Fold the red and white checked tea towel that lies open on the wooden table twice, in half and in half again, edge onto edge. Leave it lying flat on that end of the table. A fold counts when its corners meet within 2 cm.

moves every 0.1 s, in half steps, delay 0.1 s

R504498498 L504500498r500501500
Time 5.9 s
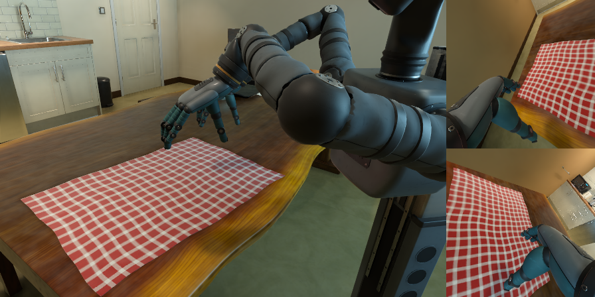C526 R498588471500600500401500483096t515488623i521606624m504606625r487607622l472604602e580511491 L486568393500600500599500517096t515512623i521394624m504394625r487393622l472396602e526531332

R508502503500506500500t500503501i500498501m500499500r500497500l500498501 L495510498500506500500t500497501i500502501m500501500r500503500l500502501
R514506511500514500500t500514503i500493502m500496500r500494500l500496502 L480524501500514500500t500486503i500507502m500504500r500506500l500504502
R522512518500522500500t500505501i500496501m500495500r500495500l500497502e507486488 L468540502500520500500t500496501i500504501m500505500l500503502
R527520523500528500500t500503500i500496500m500495500r500496500e509492491 L462554503501526502500t500497500i500504500m500505500r500504500
R529526524500530500500t500501499i500496500m500495500r500495500l500495502e509500500 L460560504501530502500t500499499i500504500m500505500r500505500l500505502
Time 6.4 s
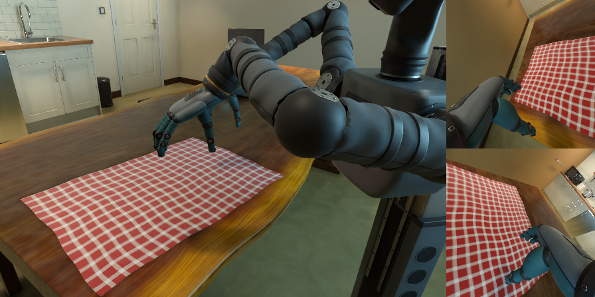C526 R501590474500600500400500495089t515496625i521600626m504602625r488601622l472601604e581508489 L481575393500600499600500505091t515504625i521400626m504398625r487399622l472399604e526535331

R528530522500530500500t500503500i500495500m500495500r500495500l500497501e511520514 L460562504501532502500i500505500m500505500r500505500l500503501
R526534521500530500500t500504500i500496500m500495500r500495500l500494503e515538526 L462562503501532502500t500496500i500504500m500505500r500505500l500506503
R524538522502532499500t500505500i500496500m500495500r500495500l500495502e510544529 L463564502500532500500t500495500i500504500m500505500r500506500l500505502
R523540520502532499500t500509500i500492500m500490500r500495500l501492503 L466564503500530500500t500495500i500508500m500510500r500505500l501508503
R522544518501532502500t500504500i500496500m500495500r500495500l501494502 L468566502501530502500t500495500i500504500m500505500r500506500l501506502
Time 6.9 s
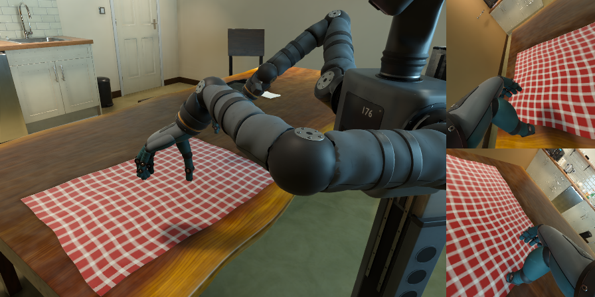C526 R508600481500600500403501525077t515501625i521593626m504594625r488593622l472593608e586514493 L469592395501600499597499475078t515499625i521407626m504406625r488407621l472407608e524547328

R522548518501532502500t500507500i500492500m500492500r500491500l500493501 L470568501503532501500t500492500i500508500m500508500r500505500l500507501
R521550516502530499500t500504500i500496500m500495500r500495500l500494501 L470568503503532501500t500495500i500504500m500505500r500506500l500506501
R519550515502530499500t500509500i500491500m500490500r500491500l500495500 L473568504501530502500t500491500i500509500m500510500r500509500l500505500
R518552514500532500500t500509500i500496500m500495500r500495500l500495500 L474568501501530502500t500496500i500504500m500505500r500506500l500505500
R518554514500530500500t500510500i500492500m500495500r500494500 L476568501501530502500t500492500i500508500m500505500r500505500
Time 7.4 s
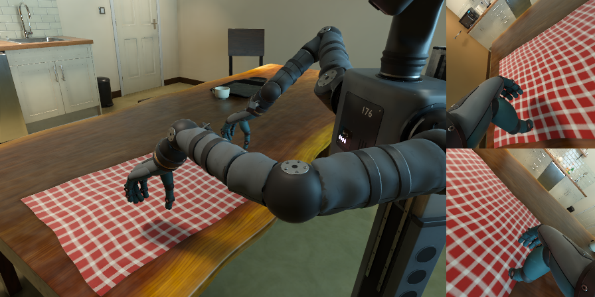C526 R513614486500600500415500552055t515511625i521582626m504582625r488583622l473583609e584526499 L460612396501600500585499448057t515490625i521418626m504418625r488418622l473417609e524559331

R517554512500526500500t500503500m500495500r500495500l500496500 L479566502501528502500t500497500m500505500r500505500l500504500
R514550511500520500500t500503500i500495500m500495500r500495500l500496500 L483558502501520502500t500496500i500505500m500505500r500505500l500504500
R511546508502512499500m500499500r500496500 L489548501501512502500t500496500i500503500m500504500r500504500
R509538505502508499500t501512498i500493499m500498499 L494536501501508502500t500496500
R507526501t500501500i500499500m500498500 L497526499t500495499i500504499m500502499
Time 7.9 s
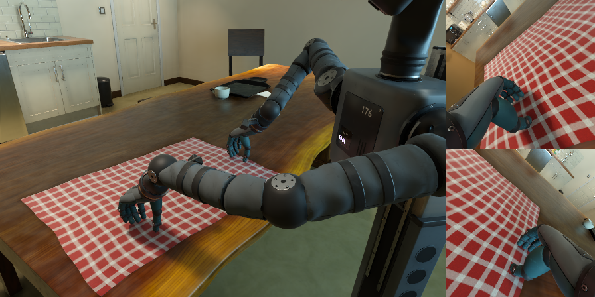C526 R516628489500600500426500568042t515519625i521575626m504576625r488576622l472577609e577535503 L455628396500600500573500432043t515483625i521425626m504425625r488424622l472423609e525569340

R504514500500502500500m500498500 L499512498498502501500t501487498i500508499m500504499r500501500
Lt500499500i500499500m499500500
L504498498t500503501m500499501
Lt499506501
hold
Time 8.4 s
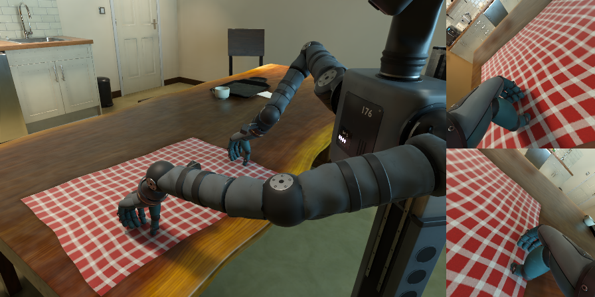C526 R517631489500600500427500569039t515520625i521574626m504574625r488575622l472577609e575538503 L454630397500600500572500431038t515479624i521427625m504426625r488425622l472423609e525571343

hold
hold
R504498498 L505498497i500499500
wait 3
R502502499 L504502498i500501500
R502506499 L504506498
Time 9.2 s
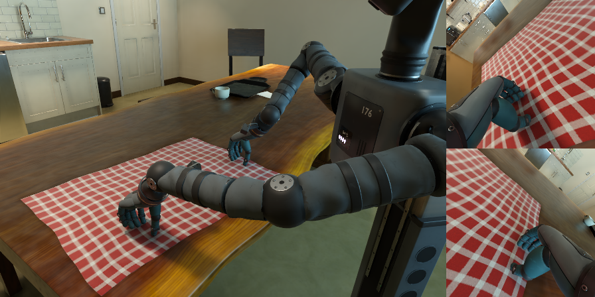C526 R517630489500600500427500569040t515520625i521574626m504574625r488575622l472577609e575538503 L454630396500600500572500431040t515480624i521425625m504426625r488425622l472423609e525571342

R509506505500498500500 L517506498500498500500
R520506513500494500500 L538506501500494500500m499499500
R529504524500492500500 L559506502499490498500
R537504531502490499500 L573506504499490498500t501501500
R539504534502490499500 L579506506499490498500
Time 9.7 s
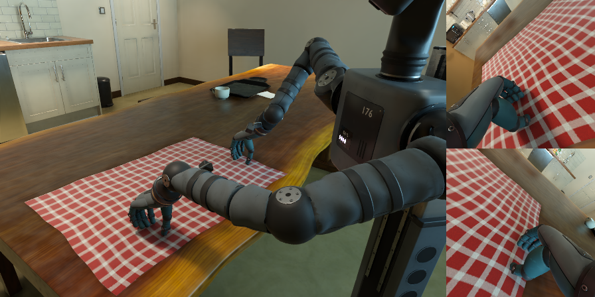C526 R520631492500600500424500565039t516520625i521574626m504574625r488575622l472577609e577535503 L463631397499600500576501435040t514480624i521426625m503425625r488425622l472423609e526571335

R538504533500490500500t498499499i500500499 L578506509501488497500
R537502531500488500500 L578506509501488497500m501500500
R537502531502488499500t497499499 L577506507499488498500t502502500
R535502530502490499500t498499500 L577506507499488498500
R535502530500490500500t500503500i500499500r500495500l500495500 L578506509499488498500m500501500
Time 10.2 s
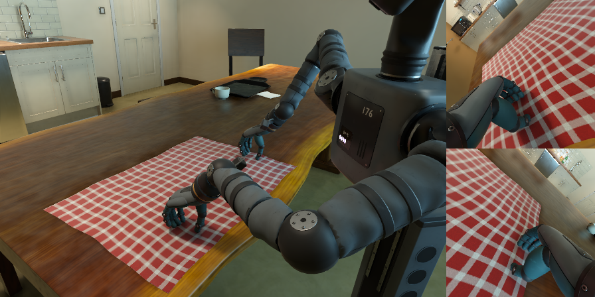C526 R528631500500600500418500557040t515519624i521574625m504574625r488575622l472577609e585528500 L480631400499600500582501442040t514480624i521426625m504425625r488425622l472423609e530574325

R534502528500490500500t501510499i500496500m500498500 L575508508498488496500t501502501
R530502525500490500500t501515497i500493499m500496499 L569506509498490496500i501501500
R524502522500490500500t501512498r500498500l500498500 L559506507499492498500
R520502515t500504500i500497500m500497500r500497500l500497500 L547508506499494498500
R513502509500496500500t500498502r500496500l500496500 L532508502499496498500
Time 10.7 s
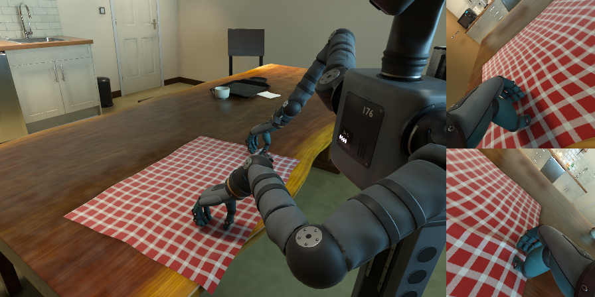C526 R536631508500600500413500549022t516532622i521569624m504570624r488570622l472572609e593527497 L498631402499600500587501451040t515480625i521426625m504426625r488425622l472423609e533580323

Rt499495502
R504502500m500499501r500497500l500497500 Lt502503500
Rt499496501i500500501r500497500
Rt499495501l500498500 Li499500500
Rt499496501
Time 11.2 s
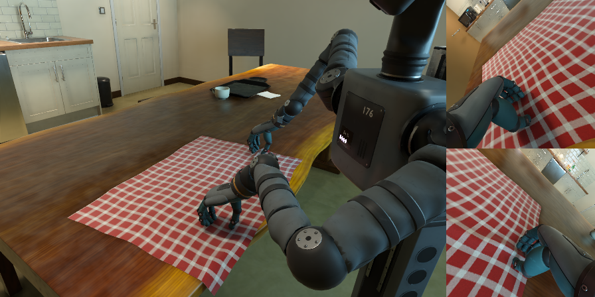C526 R537631509499600500412499547022t516531623i521568625m504568625r488565622l472567609e595527497 L501631403499600500588501452040t515481624i522426625m504426625r488425622l472423609e533581324

Rm500499500r500499500l500498500
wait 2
R503484501501502497500 L499488494501500497500t501501500r500501500l500501500
R500466504501504497500t500497500i500501500r500501500l500502500 L487470491t500499500i500501500m500501500
R492460506t500495500i500503500m500504500r500506500l500507500 L461462483t500492499i500504500m500502500r500506500l500506500
R487466511i500502500m500503500r500508500l500508500 L439468474t500484497i500508499m500504499
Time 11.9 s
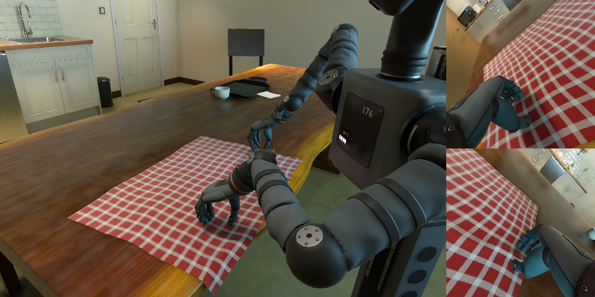C526 R537626510501600500413500548026t515527624i521568625m504567625r488564622l472566609e594523495 L499627402500600500588500452040t516481624i521426625m504426625r488426622l472424609e533579323

R484476517t500496500i500503500m500504500r500508500l501507500 L423476470500500500500t499499500i500501500m500501500r500501500l500501500
R481482520t500499500i500501500m500501500r500503500l501503500 L415484468t500495499i500504499m500503499e487470502
R482490518r500501500 L411492468500500500500t499506502i500498501m500500501r500498500l500498500e487472506
R483496519500500500500t500501500i500499500m500499500r500499500l500499500 L413496467t500502501m500501500r500501500l500501500
R484500517t500505500i500497500 L418498469m500500501r500501500l500501500
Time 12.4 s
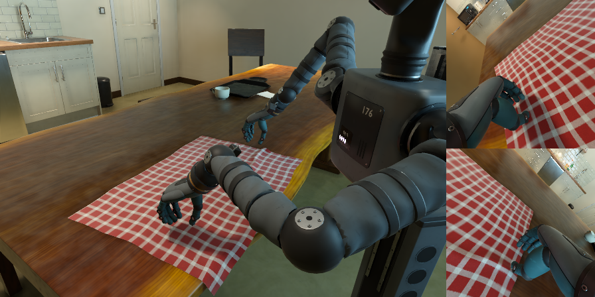C526 R532621514501600500412500548033t515523624i521571625m504571625r488572622l473574609e590518494 L479622395501600500588499452028t515473623i521432625m504430625r488428622l472426609e530571322

R486500516t500501500i500498500r500498500 L423500470i500501500r500502500l500502500
R487502515t500505499i500497499m500499500l500499500 L434504474m500501500r500501500l500501500
R490504512t501510498i500494499m500497500l500499500 L446504480
R493504508t500499500i499500500m500501500l500499500 L456502483t500499500m500501500
R495502507t500503500i500498500m500499500 L469502486m500501500
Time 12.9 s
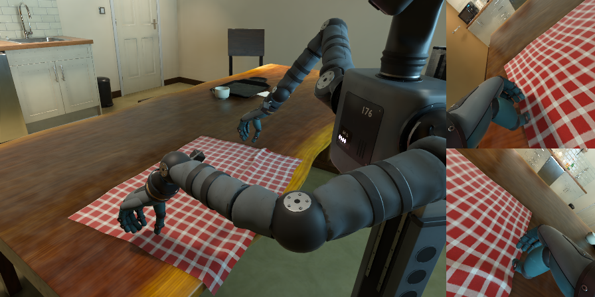C526 R528622519501600500412501548024t515529623i521567625m504569625r488570622l473572609e586520496 L458623387502600500588499452031t515476624i521431626m504430625r488430622l472428609e527569329

Rt499494502i500503501 L485502492
hold
hold
Rt500498500i500501500
R502502499
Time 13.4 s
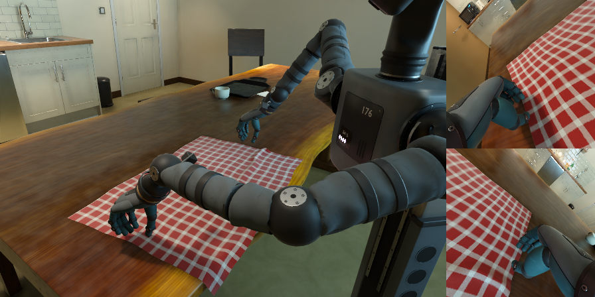C526 R527623520501600500412501548027t515526625i521568625m504569625r488570622l473572609e585520496 L454623386501600500588499452029t515475624i521431626m504431625r488430622l472428609e526569331

R503512501 L505508502
R504524505 L508518507501500502500
R504528503499500503500 L506524508
R504526498 L504524503
R504518498 L504520498
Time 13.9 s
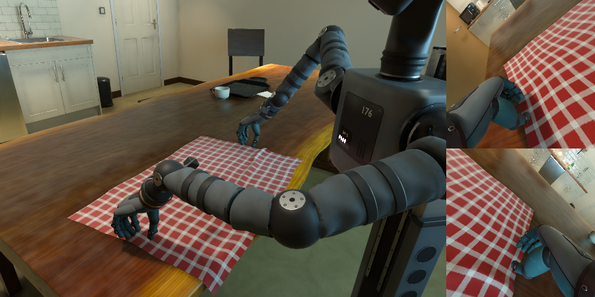C526 R527628521500600500413500548028t515525624i521569625m504568625r488570622l473572609e586525498 L454628387500600500588500452029t515475624i521431626m504431625r488430622l472428609e527571332

R502512499 L503514496
R502506499 L503508496
hold
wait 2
R502502499 L504502498
R502504499t500503500i500497500m500498500r500497500l500497500 L504504498t500498500i500504500m500503500r500503500l500503500
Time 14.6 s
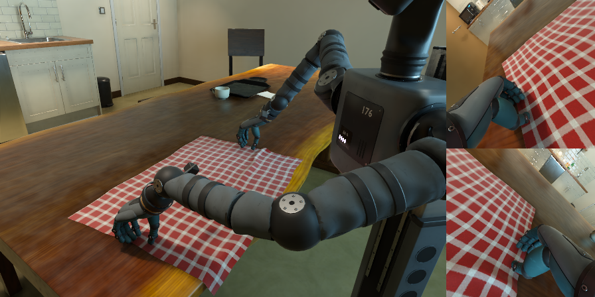C526 R527630521500600500413500548028t515525624i521569625m504568625r488570622l473572609e586528500 L454630387500600500588500452029t515475624i521431626m504431625r488430622l472428609e527573333

Ri500499500m500500501r500494500l500494500 L504506498t500496500i500503500m500501500r500507500l500507500
Rt501509498i500496499m500499500 Lt501490498i500506499m500502500
R501504497t501515496i500493498m500497499r500496500l500495500 L504508498t501484496i500509498m500504499r500505500l500505500
Rt501516496i500492498m500496499 Lt501485495i500510497m500505498r500503500l500503500
R503504496r500498500 Lt501490497i500507498m500504499l500503500
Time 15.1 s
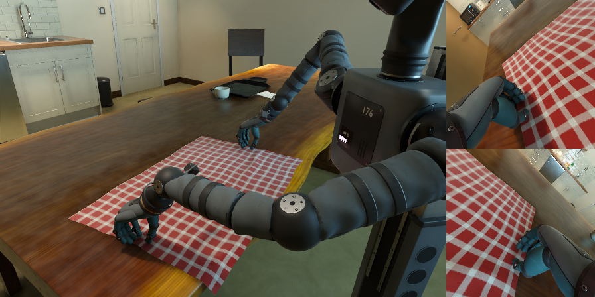C526 R527631521500600500413500548017t516533623i521564625m504567624r488564622l472566609e586529500 L454631387500600501588501452016t516466623i521436625m504434625r488437622l472435609e527573333

Ri500496499m500498500r500498500l500499500 Lt500498500i500503499r500502500
R505504497t500501500i500497500r500497500l500498500 Lt499503502i500500501m500500501r500502500
Rt500501500m500499501 L504506498t499503502i500500501m500500501r500502500l501502500
Rt500504499i500496499m500498500r500498500l500498500 Lt500496499i500504499m500502500r500502500
R504506498t500505498i499495499m500497500r500498500l500498500 Lt501493498i500504499m500503500r500502500l500503500
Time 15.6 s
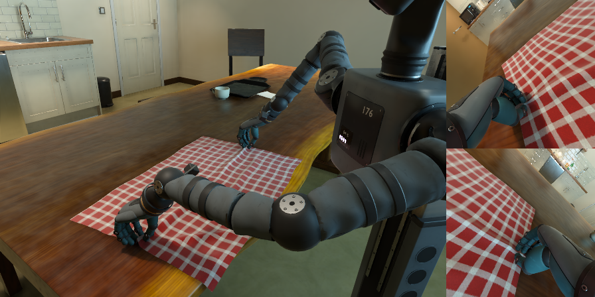C526 R527631521499600500413499548005t516541621i521560624m504563624r488560622l472562609e586529500 L454631387500600501588501452005t516460622i521442624m504438624r488440622l472438609e527573333

Rt500506498 Li500505499m500503500r500502500
Ri500495499 L505508497t500494498r500502500
Ri500495499r500499500l500499500 Li500505499m500502500r500502500l500501500
Rt501506498m500498500l500499500 Lt500493498r500502500l500502500
Ri500494499r500499500 Lm500502500
Rt501507498l500499500 Li500505499r500501500
R505506496r500499500 Lt501492497m500503500r500501500
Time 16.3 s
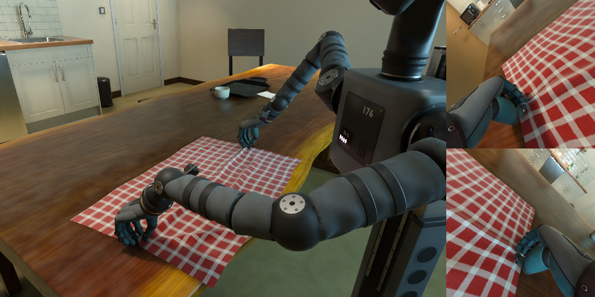C526 R527631521499600500413499549003t516541621i521558624m504560624r488557622l472560609e586529500 L454631387499600501588501452000t516458622i521444624m504442624r488445622l472443609e527573334

R505506496i499494498m500498499r500499500l500498500 Li500506498r500501500l500501500
Rt500508497r500498500 Lr500501500
R505504496r500499500 L505508497i499506498r500501500
L505506497
R504502498m500498500
R504500498 L505504496t501491497l500501500
L505502496m500502499r500501500
R505500496i500494498m500498499 Li500507498
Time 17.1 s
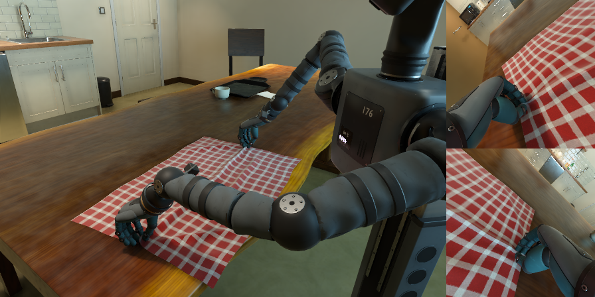C526 R527631521499600500413500549000t515543621i520558624m504559624r488556622l472558609e586529500 L454631387500600501588500452000t516458622i520444624m504443624r488446622l472444609e527573333

R505498496 L503500496m500503499
R503496496i500494498 L503498496
R502492499 L504494498
R502486499 L504486498499500503500t501490496l501501500
R500470500503500501500 L502468499501500506500r500501500
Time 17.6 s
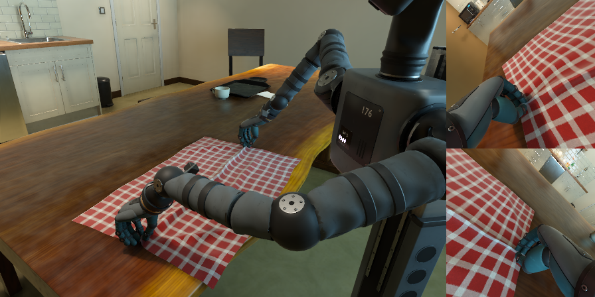C526 R527630521500600500413500548000t515544621i521558624m504559624r488556622l472558609e586528499 L454630387500600500588500452000t516458622i521444625m504444624r488447622l472445609e527573333

R498452501504498503500 L497452499504500509500
R491434504503498505500 L492434502509500514500
R485420510503498505500t501506498 L487420504509498518500i499508498
R474414515503498507500 L478414510510498522500
R463412520505500511500r500499500 L469414515514500524500
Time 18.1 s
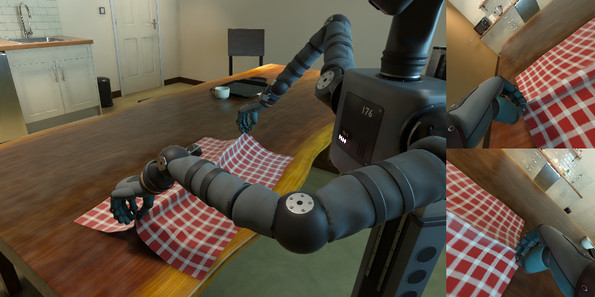C526 R525615522497600502412496547000t515544621i521558624m504559624r488556622l472558609e587517494 L452616388489599505587512453000t516457622i521444625m504445624r488448622l473446609e527569328

R456414524506500513500m500497499 L463416520515500526500i500508497m500502500l500501500e492476506
R452420525506498513500 L460420524515500526500
R449422527506498513500 L457422525513500527500t501490497r500501500
R447424528505500511500l501499500 L456426524513498527500t501489496
R447426528506500513500i500493498 L456430524514498524500i499509497
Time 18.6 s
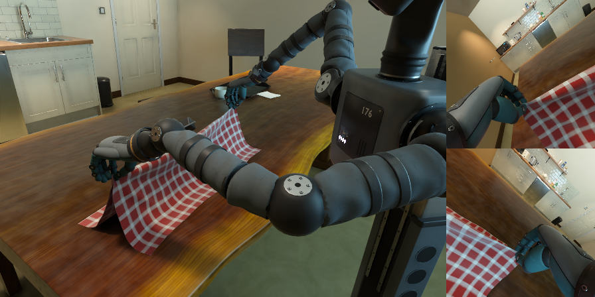C526 R511592529487599507412485546000t515544621i521558624m504559624r488555622l472558609e584507488 L440593394466592517581538456000t516457622i521444625m504446624r488448622l473447609e525563330

R450432524507498514500 L458434523514498524500m500502499l500501500
R458442523506498513500 L463444520511500523500
R463454520505500511500t501507498 L468454518510500520500r500501500
R469464515504500509500 L475466512507498514500e492480535
R478474509503500507500 L482474509505498511500e495476527
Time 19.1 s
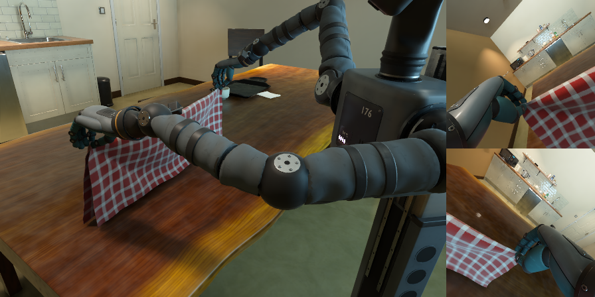C526 R496574537475596513414472544000t516543621i521557625m504559624r488555622l473557609e578505486 L426575402447580527571560463000t515457622i521444626m504446624r488449622l473448609e523560339

R489484505i499493498m500496499r500499500l500499500 L493484503503500507500e497486517
Rt501508497 Le498498510
hold
Ri500492498r500499500
Ri500492497 L504500498
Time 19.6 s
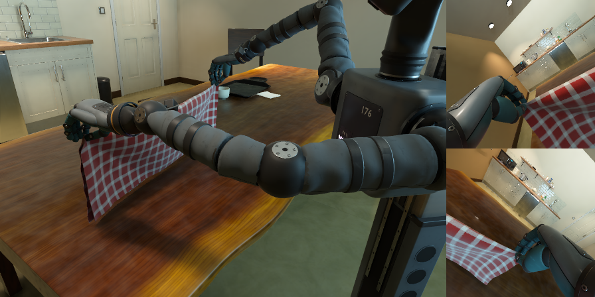C526 R493572538473595513415470544000t515543622i521557625m504558625r488554622l473556609e576505487 L424572403443577529568563464000t515457622i521444626m504446624r488450622l473448609e522557341

Rt501509497l500499500
Rm500496499
R505498497
Rm500495498
Rr500499500
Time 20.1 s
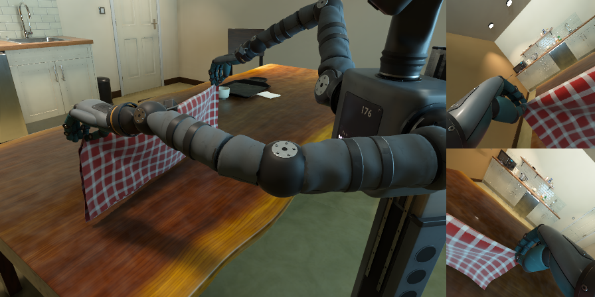C526 R494572538473595514415470544000t516543622i521557625m504559626r488553622l473555609e576505487 L424572403443577529568563464000t515457622i521444626m504446624r488450622l473448609e522557342

Ri499491497
hold
hold
Rt501510496
hold
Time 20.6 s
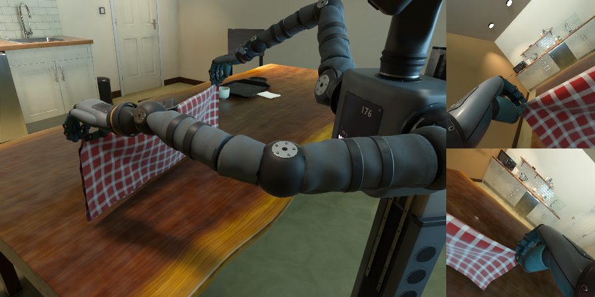C526 R494572538473595514415470544000t515543622i521557625m504558625r488552622l473555609e577505487 L424572403443577529568563464000t515457622i521444626m504446624r488450622l473448609e522557342

hold
hold
hold
hold
hold
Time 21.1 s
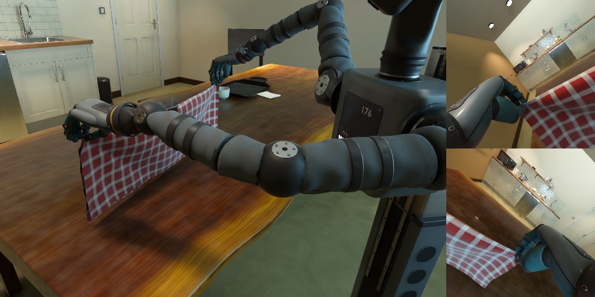C526 R494572538473595514415470544000t515543622i521557625m504558625r488552622l473555609e576505487 L424572403443577529568563464000t515457622i521444626m504446624r488450622l473448609e522557342

hold
hold
hold
hold
hold
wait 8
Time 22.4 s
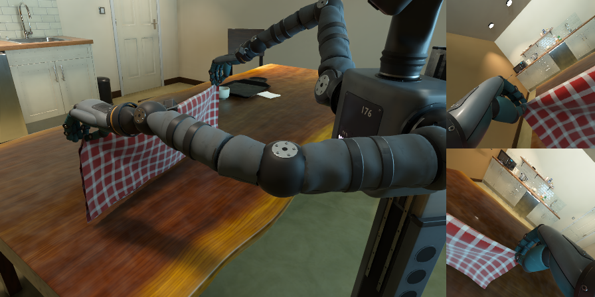C526 R494572538473595514415470544000t515543622i521557625m504558625r488552622l473555609e576505487 L424572403443577529568563464000t515457622i521444626m504446624r488450622l473448609e522557342

hold
hold
hold
hold
hold
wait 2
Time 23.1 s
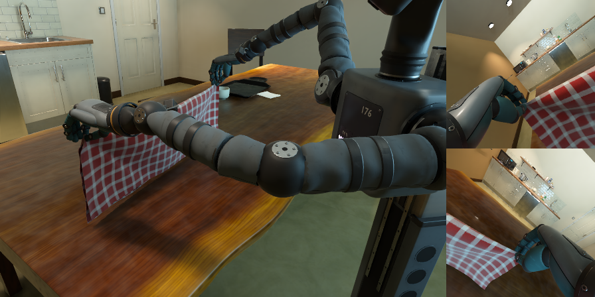C526 R494572538473595514415470544000t515543622i521557625m504558625r488552622l473555609e576505487 L424572403443577529568563464000t515457622i521444626m504446624r488450622l473448609e522557342

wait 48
R520512490 L522510490499500498500
R538524482 L541522480497500495500
R554534474499500498500 L557534470497498490500
R565544469 L567542465497500488500
R569552464500500496500 L572550461494500487500e522528436
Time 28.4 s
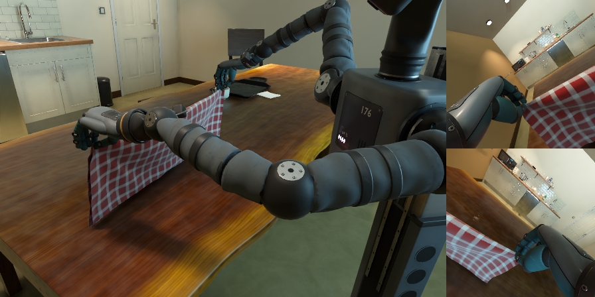C526 R499576536473595514415470544000t515543622i521557625m504558625r488552622l473555609e583506487 L429576400445579527570561463000t515457622i521444626m504446624r488450622l473448609e524562333

R571556463 L573554462494500487500e527528440
R573560462498500496500 L573558462494500487500e529528446
R574560464496500495500 L573560462494500487500
R574560464497500495500 L571562463494502487500
R567556465497500495500 L567560465494502487500
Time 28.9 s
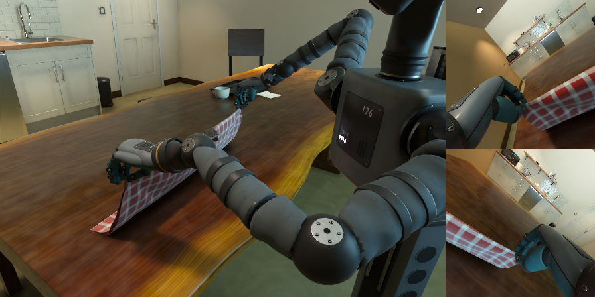C526 R520593525477596512414474544000t515543622i521557625m504558625r488552622l473555609e602514487 L451592389455586522577550461000t515457622i521444626m504446624r488450622l473448609e533571315

R550542471 L551548473495500489500
R535530481e513508496 L535532481497500493500
R530524488500500496500e496492497 L529524486497500495500
R529524486e488486499 L527524487497500495500
R531522485e488488499 L528524484497500495500
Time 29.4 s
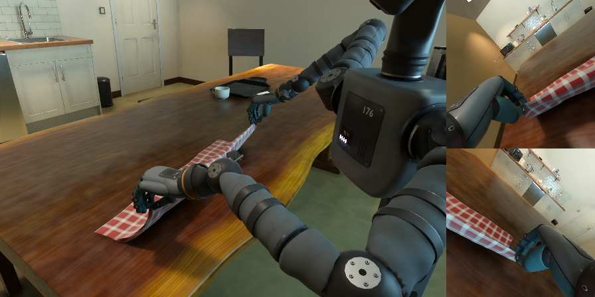C526 R533605519480597511414477545000t515543622i521557625m504558625r488552622l473555609e610519485 L464604382462591519581542459000t515457622i521444626m504446624r488450622l473448609e540576307

R542532477497498499500e493492499 L541534478497500493500
R559548469496498497500e503504501 L559550469496500491500
R567558465498500496500e509514505 L566558466495500489500
R566558466498500496500e512520506 L564558467494500487500
R557552470498500496500e503518510 L557550470494502487500
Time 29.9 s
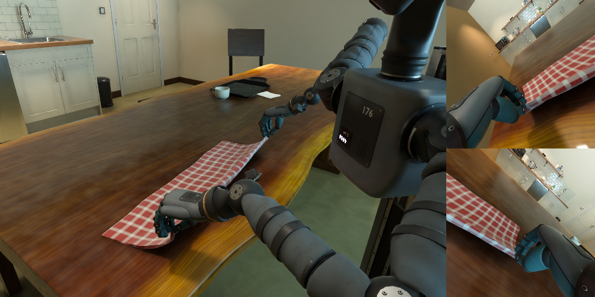C526 R546616512482598510413479545000t515543622i521557625m504558625r488552622l473555609e611519484 L477616376469594516584535458000t515457622i521444626m504446624r488450622l473448609e548579301

R548544475498500496500e484510517 L549544476495502489500
R539534479498500496500e473504522 L538534482496500491500
R532526484e472504520 L528526484497500493500
R522514490499500498500e480502514 L520516490
R509504496
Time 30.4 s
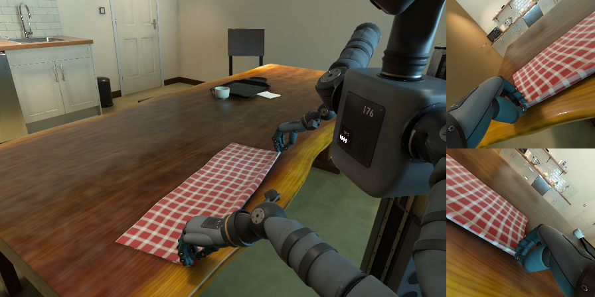C526 R558627505484598508412482545000t515543622i521557625m504558625r488552622l473555609e607522489 L489627370478597511586525456000t515457622i521444626m504446624r488450622l473448609e556581296

hold
hold
hold
hold
R505500497t501509497i500492497 L505498496t501490496r500499500
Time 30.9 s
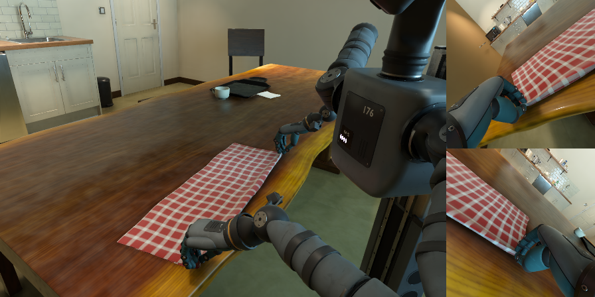C526 R559628505485598508412483545000t515543622i521557625m504558625r488552622l473555609e606522489 L490628369478597511586524456000t515457622i521444626m504446624r488450622l473448609e556581295

R509498496t501504499i500495498m500497499r500503500l500502500e488496503 L508498494t501495499i500506498m501500500r500497500l500497500
R513496494t500491502i500504500m500505500r500511500l500506500e484492503 L513498494t500508501i500496499m500493501r500493500l499490500
R514492491i500503500m500502500r500508500e485488501 L516492492t500508502i500497500m500496501r500492500l500492500
R510474493500496500500t499484502i500509500m500507500r500509500l499510500e485472492 L516474492500502500500t500514502i500491500m500491501r500492499l500491500
R498458492500494500500t500484501i500512500m500511500r500509500l499513500e505462473 L515458499500506500500t500515501i500488500m500488500r500488500l499488500
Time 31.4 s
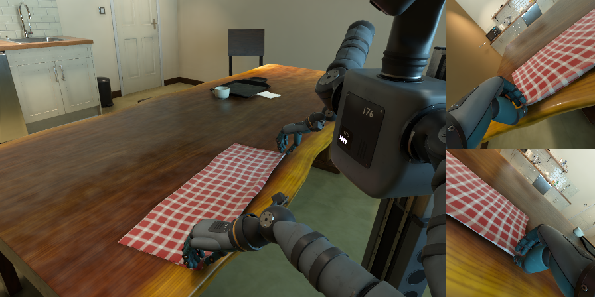C526 R562627504485598508412483544009t515536624i521560625m504561625r488561622l473560609e604521490 L493626368478597511586524456008t515463624i521441625m504441625r488443621l472440609e558581294

R466460490502486499500t500484500i500515500m500514500r500515500l500513500e489464483 L516460519497516499500t500517500i500484500m500484500r500485500l499485500
R433468486501476497500t500500499i500500501m501500500r500501500l501502500e461472501 L518468538495524498500t499500500i500501500m500501500r500497501l500499500
R422480482500470496500t500499500i500501500m500501500r500502500l501503500 L519478549495528498500t500501500i500500501m500500501r500497500l501499500
R428486479501468497500t500496500i500504500m500504500r500504500l500506500e481496507 L520486550495532498500t500504500i500496500m500496500r500494500l501495500
R437488475501468497500e511510504 L522488549495532498500t500508500r500491500l501491500
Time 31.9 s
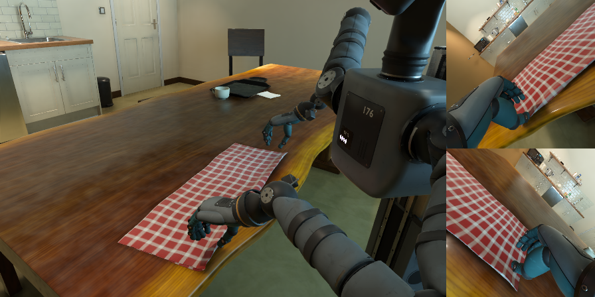C526 R548618500486599506405485526031t515524624i521570626m504570625r488570622l473572610e597512487 L497618376482598512576522439028t515475625i521432626m504432626r488431622l472430610e554575294

R445490473501470497500t500499500i500501500m500501500r500502500l500501500e540530500 L522488545496530500500t500500499i500500499m500500499r499500500l500500499
R458490478502476499500t500499500i500501500m500501500r500501500l500501500e547538501 L517492536497524499500t500502500i500498500m500498500r500498500l500498500
R472492484502484499500t500499500r500501500e530530503 L512496525499518498500l500498500
R478496486502486499500e510520506 L510496520499514498500
R478498486502488499500e529542506 L509496518497512499500
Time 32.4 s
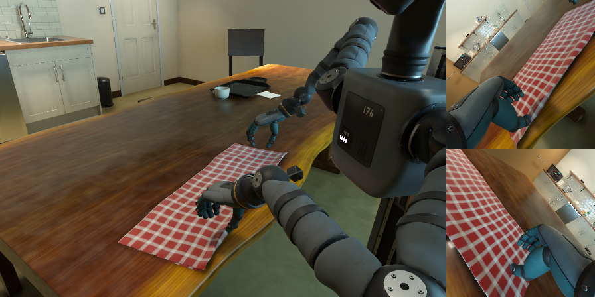C526 R535616495488599504401488503041t515519624i521575626m504575625r488576622l472578610e604518488 L501616387486598512560518422041t515481624i521425626m504425625r488424622l472422610e546572299

R476496483500486500500e550570502 L510496522497514499500
R466494472499478498500e516552514 L517496534497522499500
R454494465501470497500e467518529 L520494546497528499500
R448496461501468497500e443504534 L520494550496532500500
R448496461500468496500e445510533 L522496549495532498500
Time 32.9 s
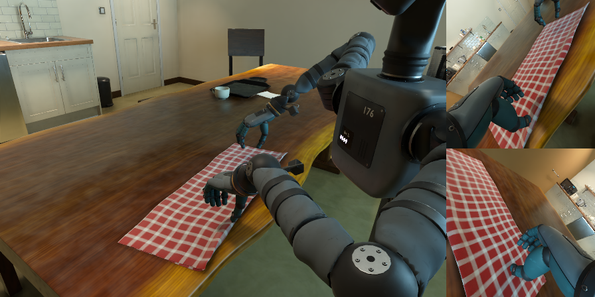C526 R525615488489599502402490482042t515518624i521576626m504576625r488576622l472578610e607529492 L505615397489599511543515411042t515482625i521425626m504425625r488424622l473422609e540569304

R449496463501468497500 L524496550495532498500
R449498463501468497500t500501500i500499500m500499500r500499500 L524498550496532500500r500501500l500501500
R449498465501468497500 L522500549496532500500e469486551
R447500464501468497500 L521500548495532498500
R447502464501468497500 L522502549495532498500
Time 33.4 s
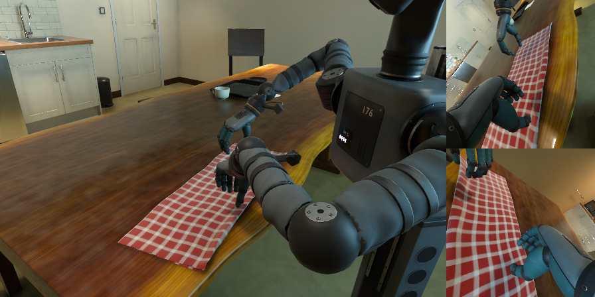C526 R510615478493600500412494453041t515519624i521575626m504575625r488575622l472578610e592535500 L511615411494599508513509401042t515482625i521425626m504425625r488424622l472423609e530565317

R449502465501468497500l500499500 L522504549496530497500t500499500i500501500m500501500
R449504465503468496500 L522504549496530497500
R449506465503468496500 L524506549496532500500
R449508465501468497500 L522508549496532500500
R451508464501470497500 L522508549495532498500
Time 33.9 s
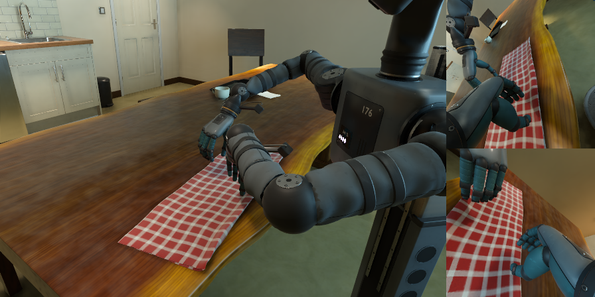C526 R497616469497600500429498430041t515519624i521575626m504575625r488575622l472577610e573545504 L516616424497600505486504401041t515481625i521425626m504425625r488425622l472423609e525566333

R452508465501470497500 L524510549495532498500
R455508466501470497500 L522510545497530499500
R463508469502474499500 L518508538497524499500
R473506477502482499500 L516506528497518499500
R488502488500492500500 L511502514
